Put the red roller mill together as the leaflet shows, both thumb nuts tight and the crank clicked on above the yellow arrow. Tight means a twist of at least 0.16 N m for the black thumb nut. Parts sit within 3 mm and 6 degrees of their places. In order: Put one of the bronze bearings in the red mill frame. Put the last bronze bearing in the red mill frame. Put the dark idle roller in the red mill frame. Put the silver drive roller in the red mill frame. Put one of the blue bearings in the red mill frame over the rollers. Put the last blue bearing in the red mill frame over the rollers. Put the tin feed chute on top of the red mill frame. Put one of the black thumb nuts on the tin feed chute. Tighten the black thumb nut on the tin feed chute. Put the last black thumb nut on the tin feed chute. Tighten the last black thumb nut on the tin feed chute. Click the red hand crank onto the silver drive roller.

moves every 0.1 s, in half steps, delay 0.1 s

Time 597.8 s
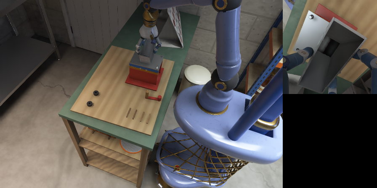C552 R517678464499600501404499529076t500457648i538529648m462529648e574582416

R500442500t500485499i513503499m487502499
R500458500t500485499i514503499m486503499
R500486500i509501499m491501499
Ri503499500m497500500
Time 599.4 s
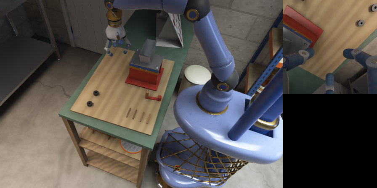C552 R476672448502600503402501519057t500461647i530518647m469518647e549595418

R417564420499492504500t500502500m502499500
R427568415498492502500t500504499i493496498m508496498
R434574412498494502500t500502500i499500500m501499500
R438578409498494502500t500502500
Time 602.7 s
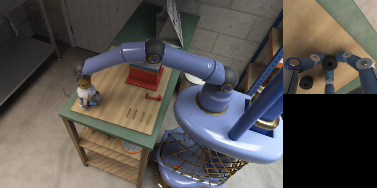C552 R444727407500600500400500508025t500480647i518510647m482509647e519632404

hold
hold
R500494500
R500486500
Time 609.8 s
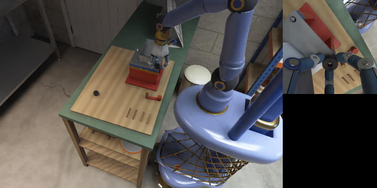C552 R531691446500600498507498400025t500480647i518511647m481509646e584579410

hold
Rt500501500i499499500m502500501
R495502495500508500500t500500499m501500500
R492502491500518500500t500499500i500500499m500500499
R487500488500528500500i499501499m498500499
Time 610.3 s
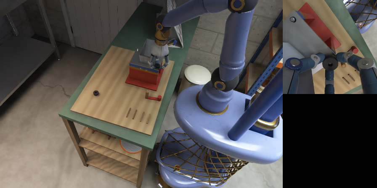C552 R531691446500600499505499400026t500479647i519511647m482510647e584579410

R484500485500534500500t500500499i500502499
R486500481500540500500t500500499m497501500
R485500479500542502500t500501498i502502500m496502500
R485500479500540502500t500497497i508504500m491506500
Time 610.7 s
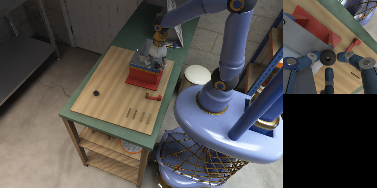C552 R529691444500600499484499401032t500473649i520512646m480510646e583579410

R485500479500538500500t500494496i512506500m487509500
R495500477500526498500t500492496i515508500m485510501
R508500478t500490496i516509500m484511500
R517498476t500493497i513507500m487508500
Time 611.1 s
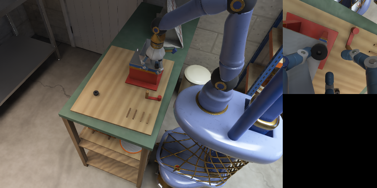C552 R526691441500600500456500410063t500453647i530518647m468518646e583579409

R518498472t500497498m493504500
R514498468500502500500t500502500
R505500464t500505500
R487500460t500508501
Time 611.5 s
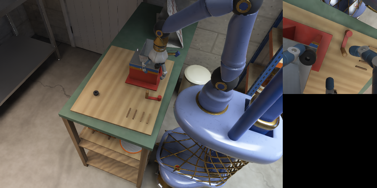C552 R529691436500600500455500411089t500441644i543524647m457525646e586578406

R466500458t500511501
R449500482t500513502
R440500515t500511501
R463500539t500502501
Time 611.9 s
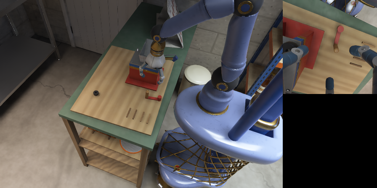C552 R523691429500600501454500411084t500450645i543525647m457525647e584578406

R491500551t500498501
R515500542
R534498523t500498500
R541498508
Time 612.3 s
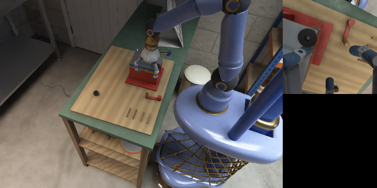C552 R520691438500600500455500411083t500451647i543525647m457525647e579580410

R538500498t500499500
R536500486
R526500476
R512500469t500506500
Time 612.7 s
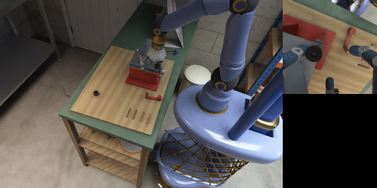C552 R527691439499600500455500411087t500445647i543525647m457525647e584578408

R502500463t500508500
R485500458t500510499
R462500457t500512499
R447500481t500511499
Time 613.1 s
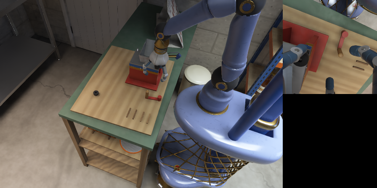C552 R529691431500600500454500411087t500445647i543525647m457525647e587578405

R446500514t500502500
R465500538t500497501
R490500549t500495501
R517500541
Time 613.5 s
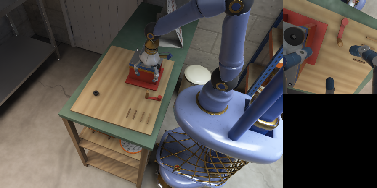C552 R519691433500600500455500411081t500454646i543525647m457525647e579580409

R534500525
R539500508
R538500498
R536500486
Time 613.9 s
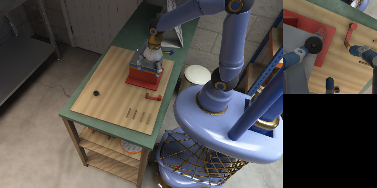C552 R522691439499600500455500411083t500450647i543525647m457525647e581579409

R528500476
R514500468t500506500
R504500462t500508499
R485500458t500510499
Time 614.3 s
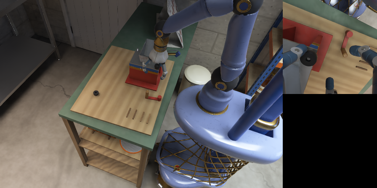C552 R529691436500600500455500411088t500444647i543525647m457525647e586578406

R464500457t500511499
R449500482t500509500
R446500514t500502500
R463500539t500497501
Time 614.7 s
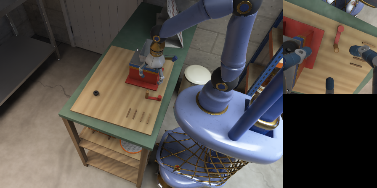C552 R523691429500600501454500411081t500454646i543525647m457525647e583579406

R488502550t500496501
R515500542t500496500
R534500525t500498500
R541498508
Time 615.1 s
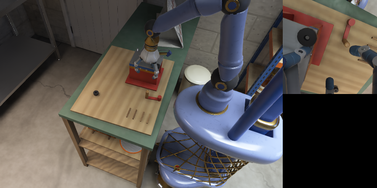C552 R520692438500600500455500411083t500451647i543525647m457525647e579580410

R538500498
R534500485
R525500474t500504500
R514500468t500507500
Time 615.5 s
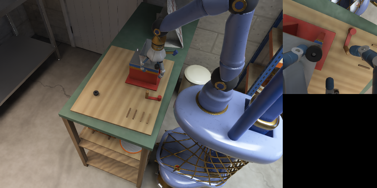C552 R527692439499600500455500411087t500445647i543525647m457525647e584579408

R504500462t500509500
R485500458t500511500
R465500459t500512499
R449500482t500510499
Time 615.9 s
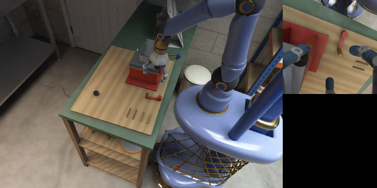C552 R529692433500600500454500411087t500445647i543525647m457525647e586578406

R448500513t500501500
R465500538t500496500
R488500550t500495501
R502500538
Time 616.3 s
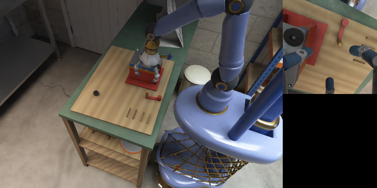C552 R519692431500600500455500411080t500455646i543525647m457525647e579580409

hold
hold
R517500504
R537500509
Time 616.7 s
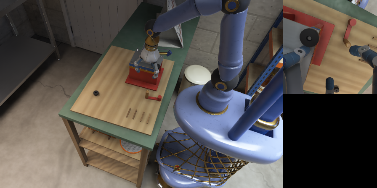C552 R519692438500600500455500411083t500450647i543525647m457525647e578580411

R540498506
R538500496
R533498483t500503499
R523500473t500505499
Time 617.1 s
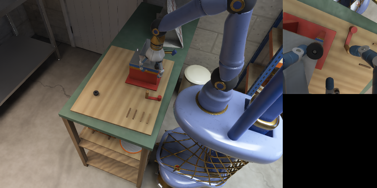C552 R526692439499600500455500410086t500446647i543525647m457525647e583579409

R509500467
R498498462t500508500
R479498458t500510500
R459498464t500511500
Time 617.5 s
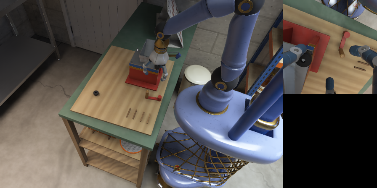C552 R530692433500600500454500411088t500444646i543525647m457525647e587578406

R447500491t500509499
R452500523t500501500
R470500543t500496500
R496500550
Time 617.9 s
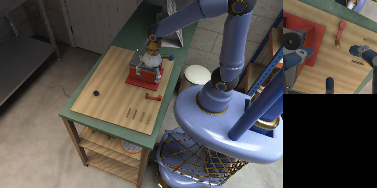C552 R520692431500600500455500411080t500455646i543525647m457525647e580579408

R522500536
R537500519
R538500506
R540500494
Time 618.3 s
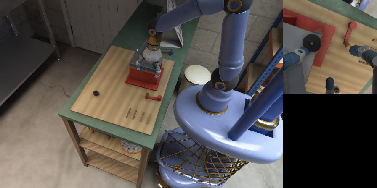C552 R522692439499600500455500411083t500451646i543525647m457525647e581579410

R531500483
R521500475t500505501
R511500467t500506501
R500502461t500509500
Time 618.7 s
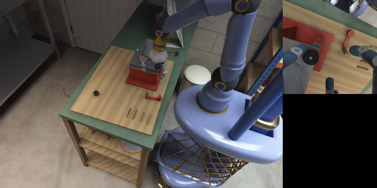C552 R529692437499600500455500411087t500444646i543525647m457525647e585578407

R479502458t500510500
R459500464t500511500
R447498493t500508500
R452500523t500500499
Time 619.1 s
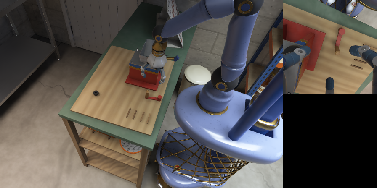C552 R525692429500600501454500411082t500452647i543525647m457525647e585578406

R470500543t500496500
R492500549
R503498532
hold
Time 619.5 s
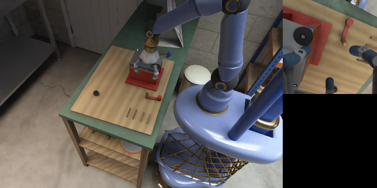C552 R519692437500600500455500411083t500451647i543525647m457525647e578580411

hold
hold
R502500500
R504500501
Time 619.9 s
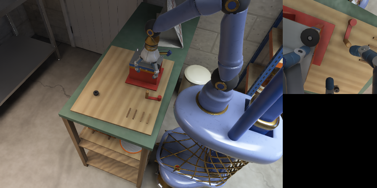C552 R519692438500600500455500411083t500451647i543525647m457525647e578580411

R509500504
R511500504
R511500504
R509500504
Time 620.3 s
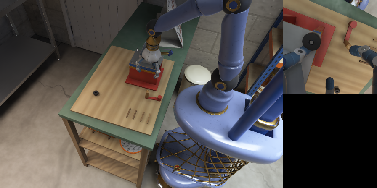C552 R521692439500600500455500411083t500451647i543525647m457525647e579580411

R511500504t500499500
R513500503500500500500
R515500501t500498500
R516500499
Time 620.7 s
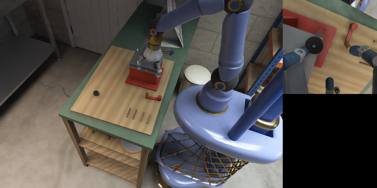C552 R523692439499600500456500410083t500450647i543525647m457525647e580580410

R518500496
R516500497t500502499
R514500497
R513500495t500505499
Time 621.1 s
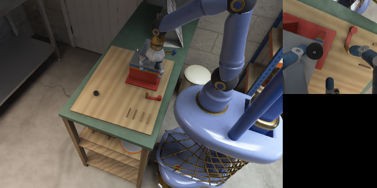C552 R526692439499600500456500410086t500446646i543525647m457525647e582579409

R511500494t500505500
R510498492t500506500
R510498492t500507500
R508500490t500508500
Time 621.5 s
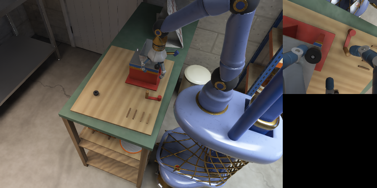C552 R528692439499600500455500411086t500446646i543525647m457525647e584579408

R506500489t500508500
R505500487t500509500
R503500485
R501500485t500510500
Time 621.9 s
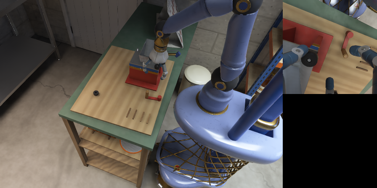C552 R530692437500600500455500411086t500447646i543525647m457525647e586578407

R499500486t500510500
R497500486t500511500
R495498487t500510499
R495498487
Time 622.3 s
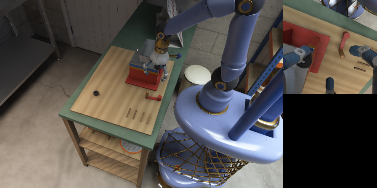C552 R530692434500600500454500411083t500451647i543525647m457525647e587578406

R496500489t500506499
Rt500503499
Rt500497500
Rt500493501
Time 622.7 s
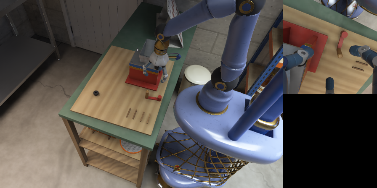C552 R530692432500600500455500411079t500457646i543525647m457525647e587578406

Rt500493501
R495500495t500493501
R477500480t500493500
R458500476t500495500
R447502499t500497500
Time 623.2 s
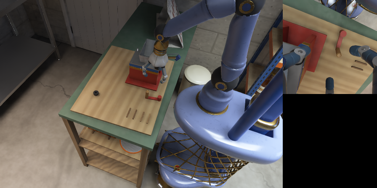C552 R528692430500600500455500411084t500450647i543525647m457525647e586578406

R453500528t500499500
R478500550t500502500
R498500549
R504498528
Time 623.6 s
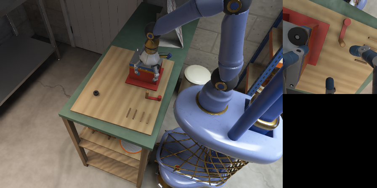C552 R519692435500600500455500411085t500448647i543525647m457525647e579580410

hold
hold
hold
R504500501
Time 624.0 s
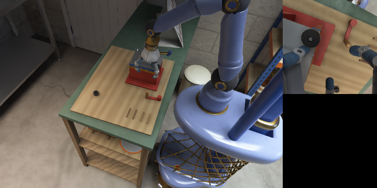C552 R519692438500600500455500411084t500450647i543525647m457525647e578580411

R509500504
R511500504
R509500504
R509500504
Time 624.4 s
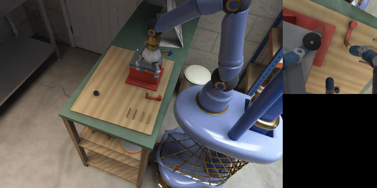C552 R521692439500600500455500411084t500450647i543525647m457525647e579580411

R511500504
R513498501
R514498499
R516500499
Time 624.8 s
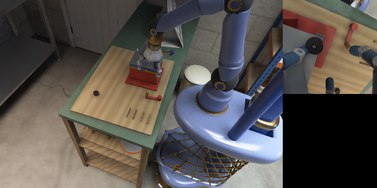C552 R523692439499600500455500411083t500450647i543525647m457525647e581579410

R518500496
R500498498500502500500
hold
hold
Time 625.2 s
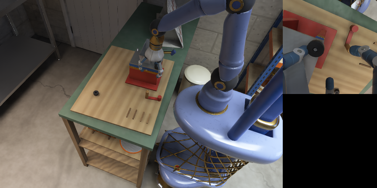C552 R524692440499600500456500410084t500449647i543525647m457525647e581579410

Rt500502500
R500500498
hold
R504498501t500501500i496498500m504498500
R513496512500502498500t500501500i491495500m509495500
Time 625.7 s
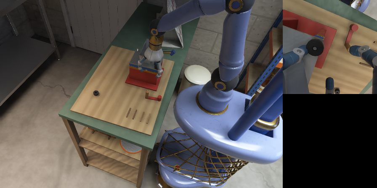C552 R523692440499600500455500410084t500449647i543525647m457525647e581579410

R516490519t500499500i490494500m511494500
R510480516i490494500m511494500
R506478511500488502500i489494500m511494500
R510488510506458507500t500507500i495497499m505497499
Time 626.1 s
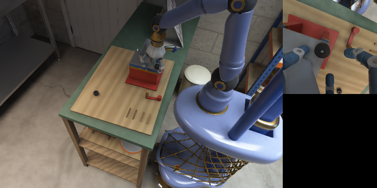C552 R526690443500600500455500411070t500448647i534519647m467519647e583579410

R515496511509436512500t500501500i499500500m501500500
R517496511509428514500t500506500i497499500m503499500
R516496509509428514500t500509500
R516498509509428514500t500512500i497498500m503498500
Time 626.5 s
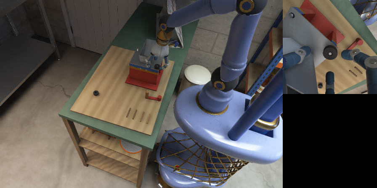C552 R529688445489599503501503400058t500453647i528516647m473516646e589578406

R516504509509438512500t500512500m501499500
R509512506506466507500t500505499i496497499m504497499
R502518502t500512496i484490493m516490493
R500520498t500504500i501500500m499500500
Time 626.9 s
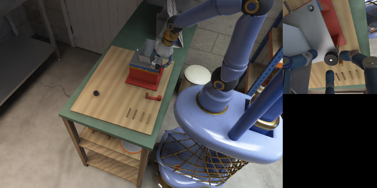C552 R531690446481598503535510407044t500465646i524514646m476514646e593577404

R500516498t500503501i504503502
R498508500t500500502i507505503
hold
Ri501501500
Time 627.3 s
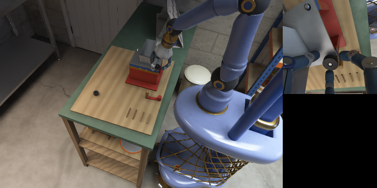C552 R531692446481598503535510407042t500470647i525515647m475514646e591577406

hold
Rt500504500i496498500m503499500
Rt500505500i496497500m504498500
Rt500505500i496497500
Rt500505500i496497500m504498500
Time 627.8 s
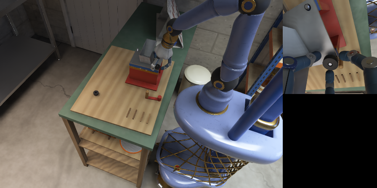C552 R531692446481598503535510407038t500474647i523514647m476514646e591577406

Rt500505500i496498500m504498500
Rt500505500i495498500m504498500
Rt500505500i500500499m504498500
Rt500500499m504498501
